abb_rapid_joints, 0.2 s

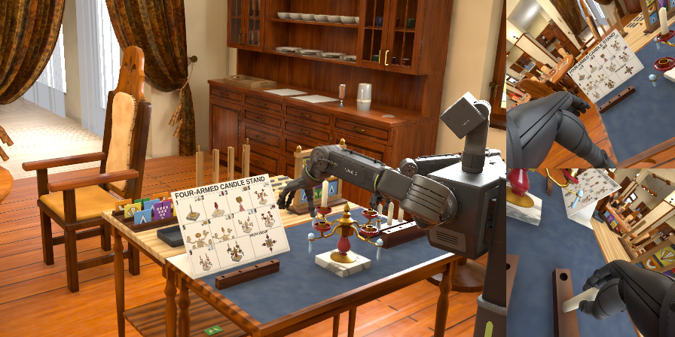R joints 83 70 -94 106 85 -44 -1, 518 -270 104, 0 0 -100, 79 61 0, 14, tips 13 26 104, 20 52 105, 5 54 105, -8 34 51, -17 33 47. L joints 52 126 -38 121 115 -58 6, 341 454 333, 0 0 -100, -100 0 0, 81, tips 13 10 103, 18 -89 104, 3 -90 105, -11 -90 102, -24 -88 86. Torso joints 691. Base. Camera -667 1678 918, 67 -69 -28, -71 -70 3
T_ROB_R: MoveAbsJ [82.7,69.8,-93.8,106.1,85.5,-43.7,-1.5], vmax, fine, tool0;
T_ROB_R: g_MoveTo 14.2;
T_ROB_R: Set_thumb [12.7,26.1,104.5];
T_ROB_R: Set_index [20.1,51.9,105.0];
T_ROB_R: Set_middle [5.1,53.9,104.9];
T_ROB_R: Set_ring [-7.9,33.8,51.2];
T_ROB_R: Set_little [-17.1,32.7,46.5];
T_ROB_L: MoveAbsJ [51.7,126.4,-38.2,120.6,114.6,-57.8,6.3], vmax, fine, tool0;
T_ROB_L: g_MoveTo 80.6;
T_ROB_L: Set_thumb [12.6,10.4,103.3];
T_ROB_L: Set_index [17.7,-89.1,104.2];
T_ROB_L: Set_middle [3.4,-89.6,105.2];
T_ROB_L: Set_ring [-10.6,-90.1,102.1];
T_ROB_L: Set_little [-23.7,-87.9,85.7];
Set_torso [691.2];
Set_base [0.0,0.0,0.0];

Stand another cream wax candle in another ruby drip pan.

T_ROB_R: MoveAbsJ [85.7,70.4,-93.4,106.9,87.4,-46.4,-1.5], vmax, fine, tool0;
T_ROB_R: g_MoveTo 0.0;
T_ROB_R: Set_thumb [12.8,33.2,102.4];
T_ROB_R: Set_index [19.6,49.1,104.2];
T_ROB_R: Set_middle [5.0,50.7,103.9];
T_ROB_R: Set_ring [-7.9,33.8,49.7];
T_ROB_R: Set_little [-17.3,32.7,45.6];
T_ROB_L: MoveAbsJ [51.7,126.4,-38.0,120.5,114.7,-57.9,6.3], vmax, fine, tool0;
Set_base [0.0,0.1,0.0];
